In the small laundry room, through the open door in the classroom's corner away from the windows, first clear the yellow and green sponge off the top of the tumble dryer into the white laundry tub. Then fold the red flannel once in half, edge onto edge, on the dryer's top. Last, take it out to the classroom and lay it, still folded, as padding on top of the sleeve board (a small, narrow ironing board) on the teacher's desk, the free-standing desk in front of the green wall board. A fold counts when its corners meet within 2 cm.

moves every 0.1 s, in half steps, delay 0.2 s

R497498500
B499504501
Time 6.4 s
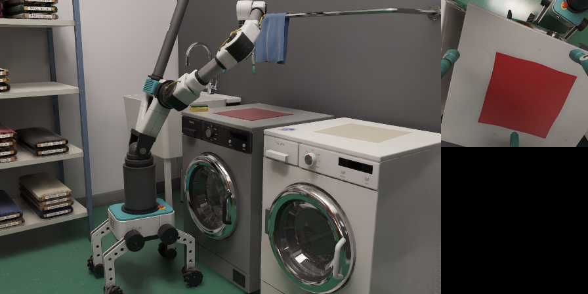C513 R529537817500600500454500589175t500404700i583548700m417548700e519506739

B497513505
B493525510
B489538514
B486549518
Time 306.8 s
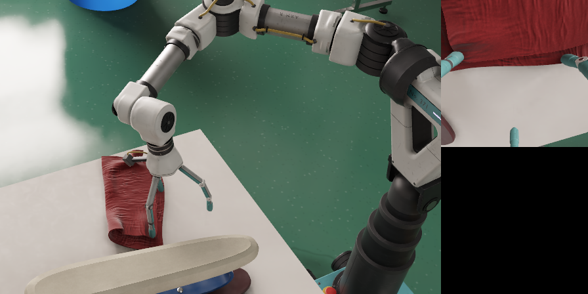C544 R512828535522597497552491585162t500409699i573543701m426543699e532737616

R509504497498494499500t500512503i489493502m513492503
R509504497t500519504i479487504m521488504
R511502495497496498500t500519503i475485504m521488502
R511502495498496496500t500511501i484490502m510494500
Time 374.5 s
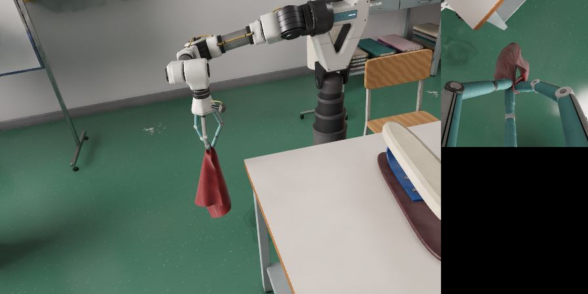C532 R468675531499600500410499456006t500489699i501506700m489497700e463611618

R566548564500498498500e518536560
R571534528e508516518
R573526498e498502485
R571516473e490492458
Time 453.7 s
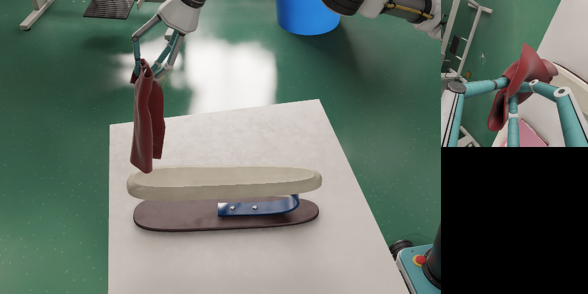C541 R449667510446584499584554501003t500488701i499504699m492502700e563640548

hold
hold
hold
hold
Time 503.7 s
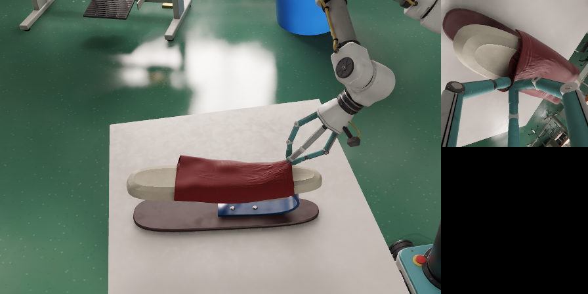C541 R530738516438579499421438499001t500487700i504502695m497500695e561641594

R502498500506494499500
R502498500510488500500
R502498500515482499500
R504498501516480500500
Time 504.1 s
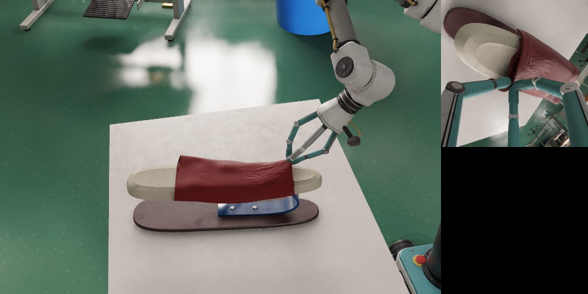C541 R530738516438579500421438496001t500487700i504502695m497500695e561641594

R504498501516480500500
R504498501516480502500
R502498500514480501500
R502498500515480499500
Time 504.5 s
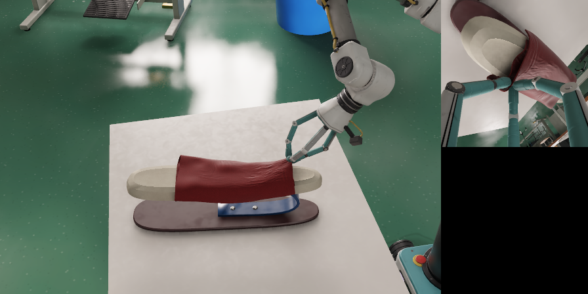C541 R530738516439579500422440482001t500487700i504502694m496500695e561639594

R502498500516480500500
R502498500516482500500
R502498499510486500500
hold
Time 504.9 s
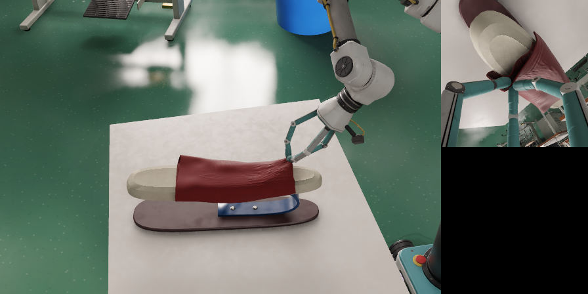C541 R530738517439579499426442467001t500487700i504502694m496500695e562638594

R502498499502498500500
hold
R502498499
hold
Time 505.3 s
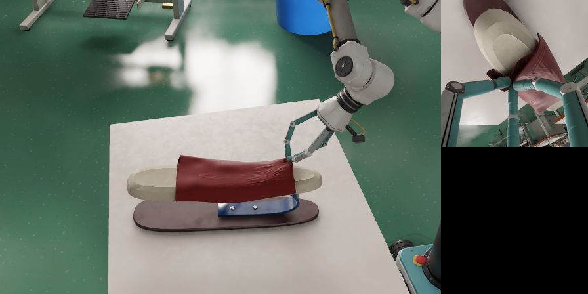C541 R530738517439579499427443462001t500487700i504502694m496500695e562637594

hold
hold
R501502502
R501506506
R501510506
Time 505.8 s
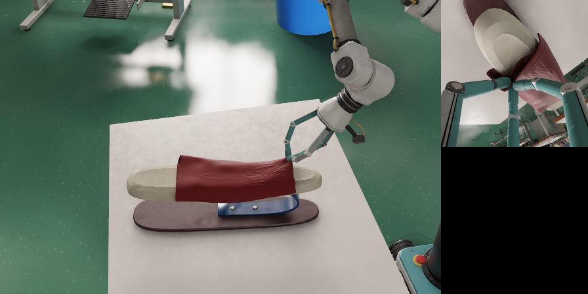C541 R530738517438579500427443462001t500487700i504502694m496500695e562637594

R500512502
R500514498
R499512496
R501508496
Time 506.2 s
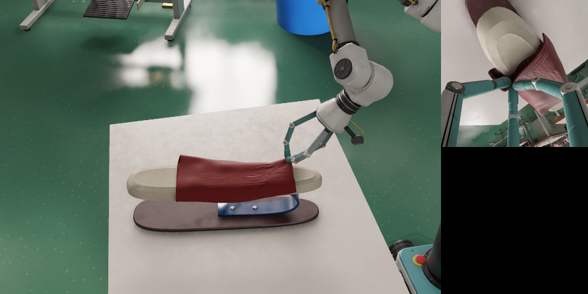C541 R530740518439579500427443462001t500487700i504502694m496500695e562638594

hold
hold
hold
R503498497494502501500
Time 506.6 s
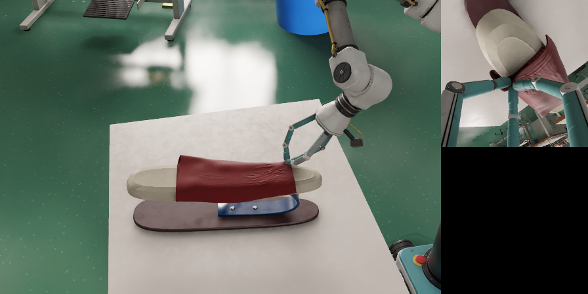C541 R529742518439579500427443462001t500487700i504502694m496500695e561640593

R501496496485504501500
R501496496482506500500e504508536
R501494496480506499500
R503494497480506499500
R503494495480506499500
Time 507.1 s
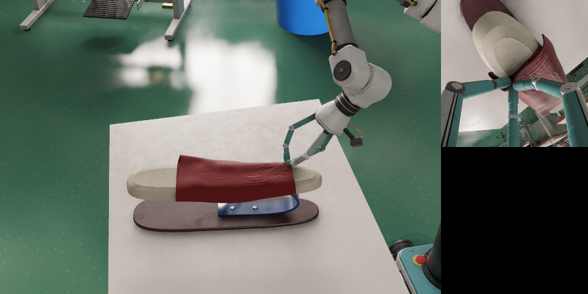C541 R529741517438579496426441467001t500487700i504502694m496500695e561640596

R503496497480506499500
R503498497480506499500
R503498497480506497500
R502498499480506497500
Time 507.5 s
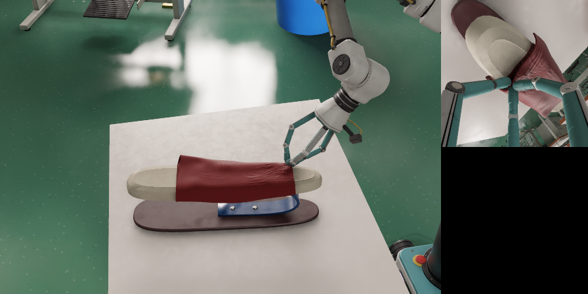C541 R529741516439578489425438477001t500487700i504502694m496500695e562642602

R501498496480506497500
R501500496480506499500
R503500497480506499500
R502500499480506497500
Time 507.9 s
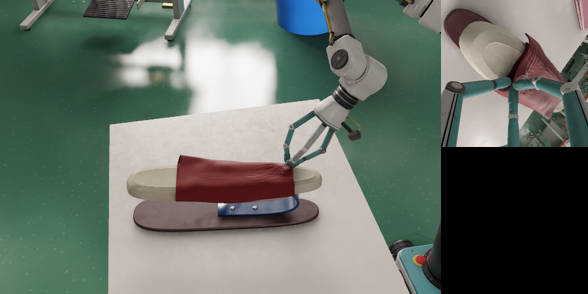C541 R529741516439577482424437488001t500487700i504502695m496500695e563646608

R502500499480506497500
R503500497480506497500
R503498497480506499500
R503498497480506499500e511518533
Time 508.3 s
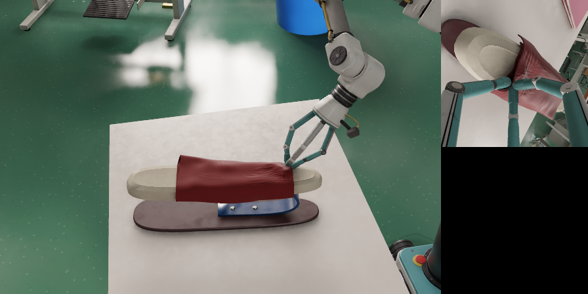C541 R529741515439575475423437498001t500487700i505502695m496500695e564649613

R503500497480506497500
R503500497480506497500
hold
hold
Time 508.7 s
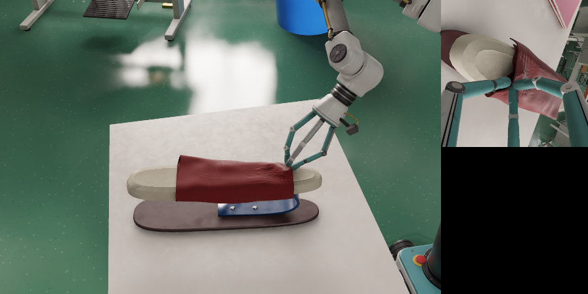C541 R529741514439572468422438508001t500487700i505502695m497500694e565652618

hold
hold
R502498492
R501498488
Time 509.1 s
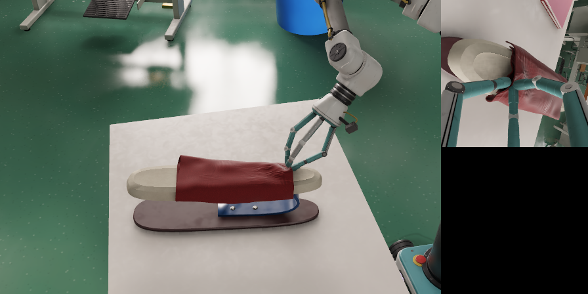C541 R529741514439571465422439513001t500487700i505502695m497500694e566654620

R500498484
R500498482
R502498482
R502498482
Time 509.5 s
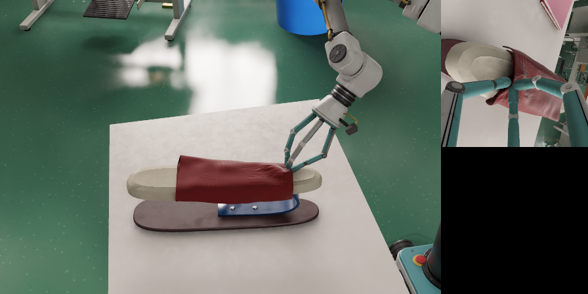C541 R529741512439571465422439513001t500487700i505502695m497500694e565654619

hold
hold
hold
hold
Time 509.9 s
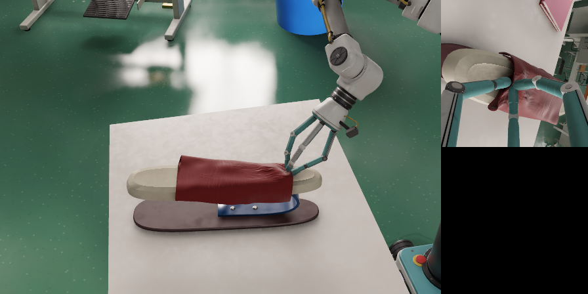C541 R529741510439571465422439513001t500487700i505502695m497500694e564654616

R502500500492500498500
R501500502484502498500
R501502504478502497500
R503502505476502496500
R503502505476500496500
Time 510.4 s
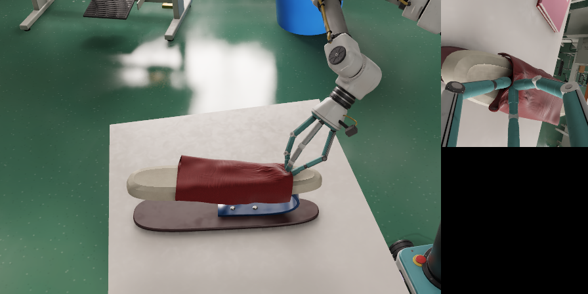C541 R529741510439570462421441517001t500487700i505502695m497500694e564656618

R503502505476500496500i491496496
R501502504476500496500m509496496
R501502504476500496500
R501502504476500496500
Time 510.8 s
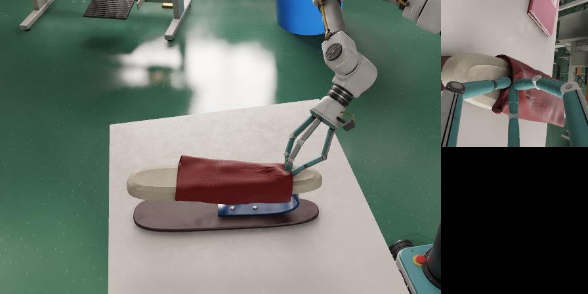C541 R529741510441565453420445525001t500487700i505501695m497500694e568662627

R501502504478500497500m509496496
hold
R502500500492500498500
hold
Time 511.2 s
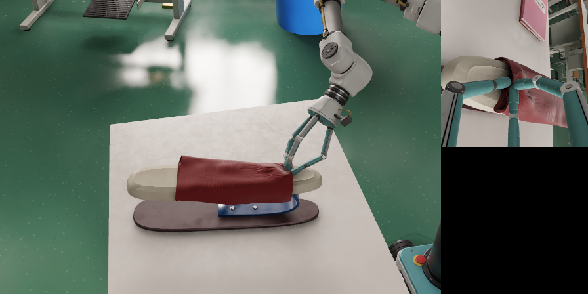C541 R529742511442559444419451533001t500487700i505501695m497500694e572668634

hold
hold
R503498503
R503498507
R504498511
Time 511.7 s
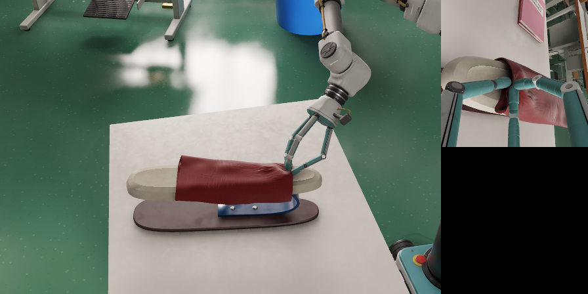C541 R529742511442558443419452534001t500487700i506501695m497500694e573669636

R504498511e514494511
R504498511
R504498509
R503498507
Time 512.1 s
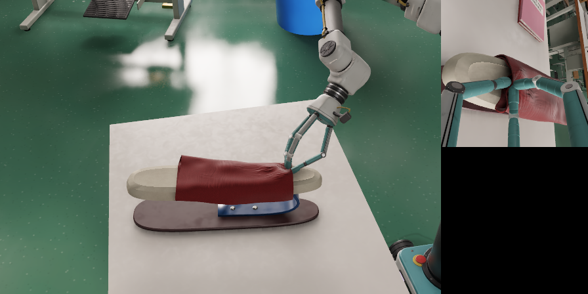C541 R529742513442558443419452534001t500487700i506501695m497500694e575669638

hold
hold
hold
R501496494514502501500
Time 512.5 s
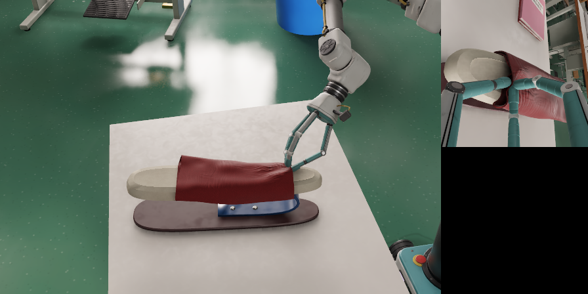C541 R529742514442558443419452534001t500487700i506501695m497500694e576668639

R502494490528502503500
R503492486538502503500
R503492486541504501500
R503492488541504501500
R503492488543504502500
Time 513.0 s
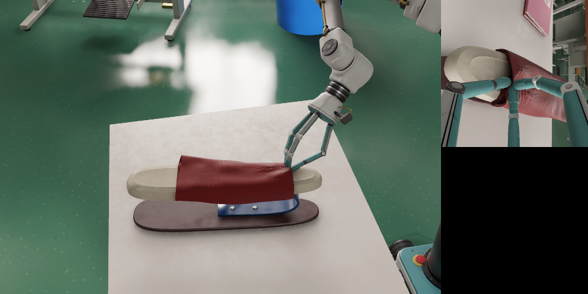C541 R529741514441564451419448528001t500487700i505501695m497500694e572663633

R503494488542502504500
R505494487542502504500e471444407
R505494487540502503500
R503492486539504501500
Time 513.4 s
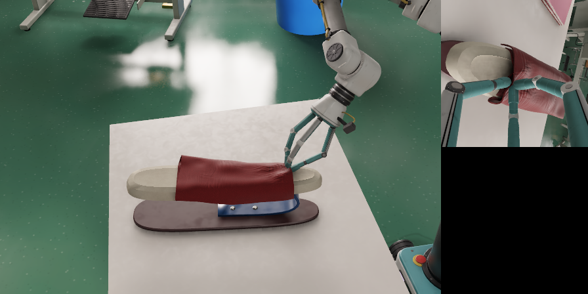C541 R529741513440574469420442516001t500487700i505501695m497500694e564654617

R502494490529504501500
hold
hold
R504498501
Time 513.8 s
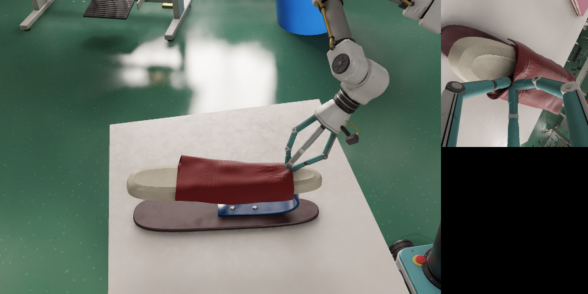C541 R529741513439578487421439504001t500487700i505501694m497500694e560646601

hold
hold
Ri509507504m491507504
hold
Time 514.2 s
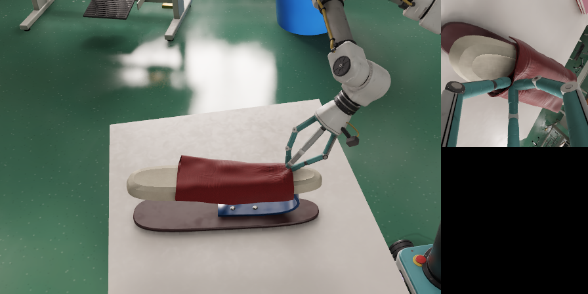C541 R529741513439578489421439503001t500487700i505501694m497500694e560645600

Ri509506503m491507503
Ri508505502m492505502
Ri508504501m492505501
Ri508504501m492504501
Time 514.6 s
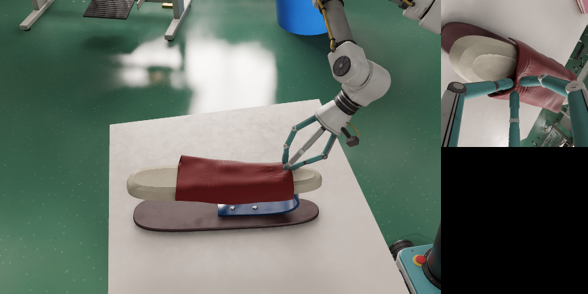C541 R529741513439578489421439503014t500491699i514509698m487507698e560645600

Ri507504500m493504500
Ri507504500m493504500
Ri507504500m493504500
Ri507504500m492504500
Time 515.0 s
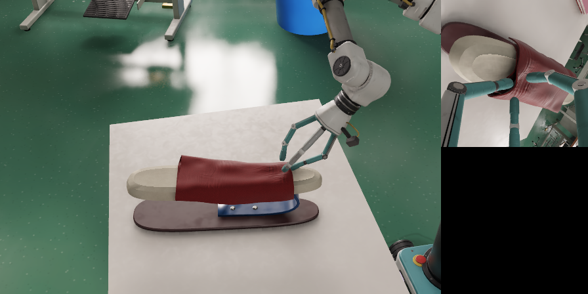C541 R529741513439578489421439503030t500491699i525514699m477513699e560645600

Ri507504500m492504500
Rm494504500
hold
hold
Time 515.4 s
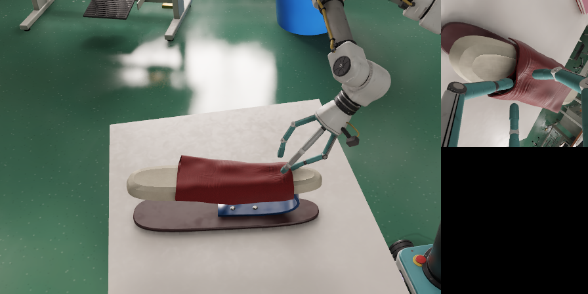C541 R529741513439578489421439503044t500491699i533519699m467518699e560645600

R509498498
R517498498
R524498495
R524496495
R524496495
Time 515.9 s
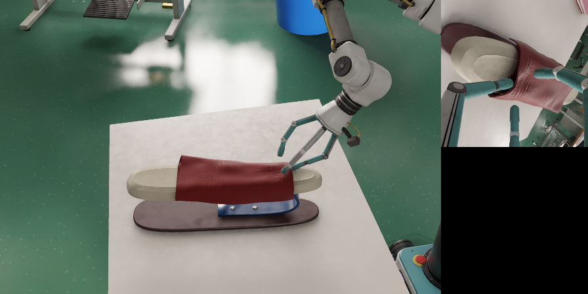C541 R530741513439578489421439503047t500491699i535520699m465520699e560645600

R524496495
R517498496
hold
R504498499
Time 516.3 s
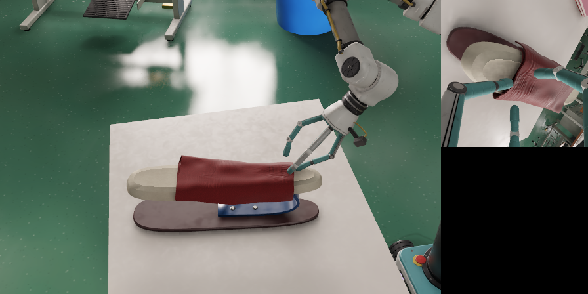C541 R534740512439578489421439503047t500491699i535520699m465520699e560645598

hold
hold
R503498486512500501500
R504500476524500504500
R504500464534500504500
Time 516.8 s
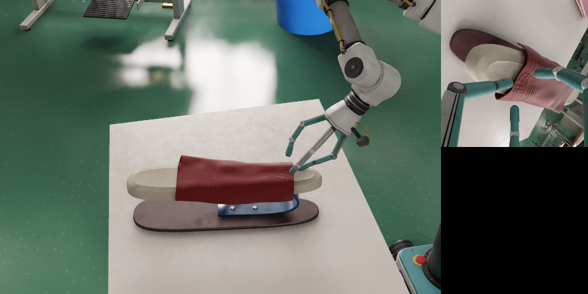C541 R535740512439578489421439503047t500491699i535520699m465520699e560645598

R505500460538502505500
R505500460538502503500
R505500460538502503500
R505500462538502503500
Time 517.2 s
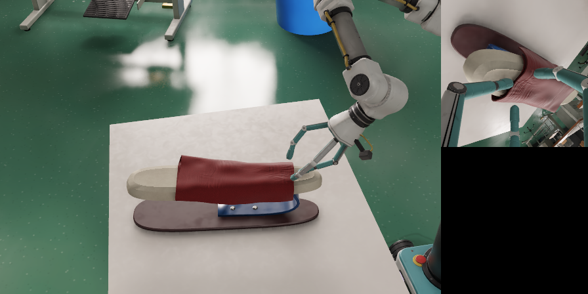C541 R535741508437578504422438492047t500491699i535520699m465520699e558642582

R505500462538502505500
R507502463538502505500
R506502466534502504500
R506500477522502503500
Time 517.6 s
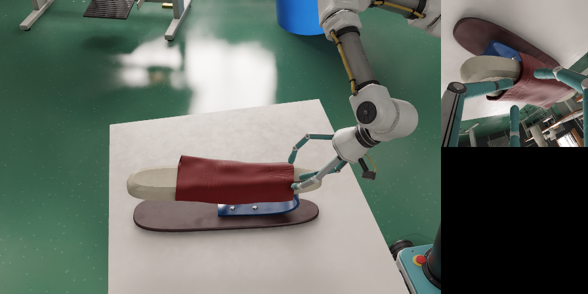C541 R535741503436574522423440479047t500491699i535520699m465520699e559642562

R503498488
R503498497504500501500
hold
hold
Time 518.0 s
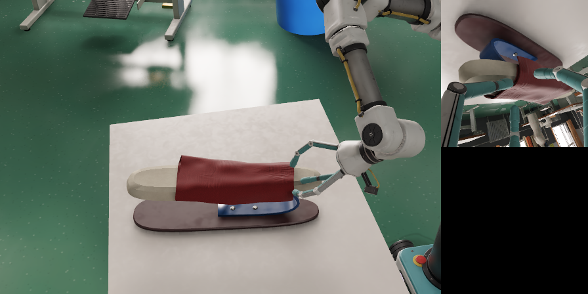C541 R536741500436569532424442472047t500491699i535520699m465520699e561643549

hold
R497500503488500499500
R492502508477500501500
R487504511471500499500
R487502509473500500500
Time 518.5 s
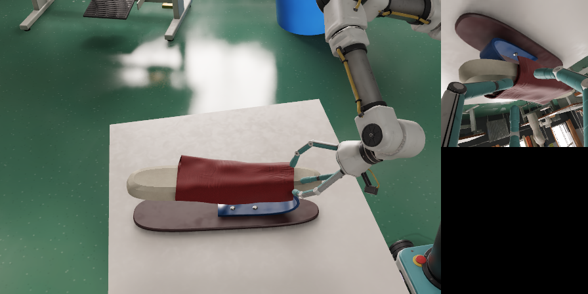C541 R536741500436570531424442472047t500491699i535520699m465520699e561643550

R486502505
R485500501492500500500
R490498498
hold
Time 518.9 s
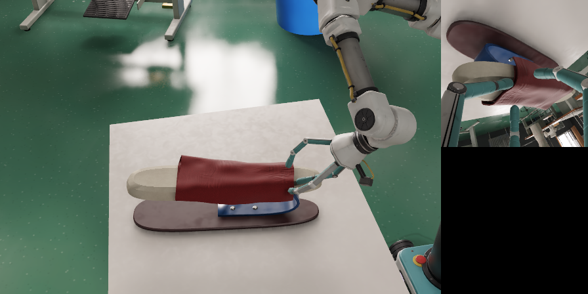C541 R533742501436574520423438481047t500491699i535520699m465520699e558643560

hold
hold
R499494498
R497492497
R495490497
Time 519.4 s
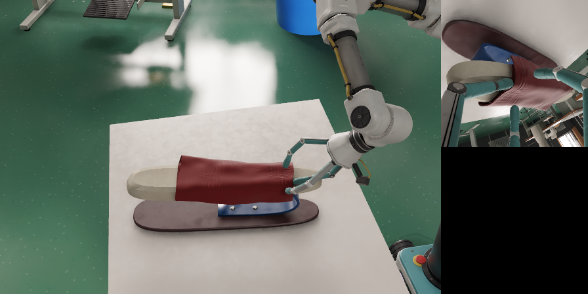C541 R532742501436574520423438482047t500491699i535520699m465520699e558643561

R495490497
hold
hold
hold
